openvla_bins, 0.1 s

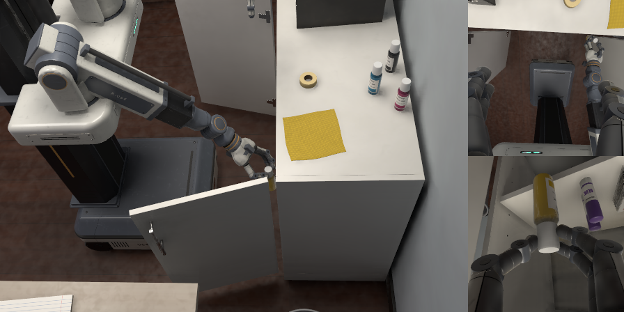R 110 49 1658, 71 57 42, 39 -81 44, 18, tips 0 -16 144, 12 19 146, -12 18 146. L 51 -450 1397, 11 55 83, -5 84 -54, 126, tips 0 75 145, 12 -74 147, -12 -74 147. Camera 2014, -11 -55 -83

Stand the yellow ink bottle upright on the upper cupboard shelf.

137 132 128 127 127 129 6 128 128 128 128 128 128 128 128 128 128 128 128 128 128 128 255 128 128 128 128 128 128 128 128 128
